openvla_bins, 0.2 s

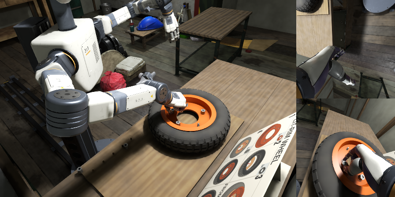R 108 47 924, -2 61 79, 90 -33 28, 5, tips 6 33 123, 17 61 125, 7 45 63, -11 43 56, -22 42 51. L 128 -403 1264, 19 9 98, -21 -97 13, 96, tips 15 12 123, 21 -105 124, 4 -106 125, -13 -107 121, -28 -104 103. Base. Camera 700, -7 -78 -62

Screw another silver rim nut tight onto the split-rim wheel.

127 123 124 127 119 121 36 132 123 129 127 132 128 128 127 132 128 126 131 128 127 130 128 128 128 128 128 128 255 128 128 128 128 128 128 128 128 128 128 128 128 128 128 128 128 128 128
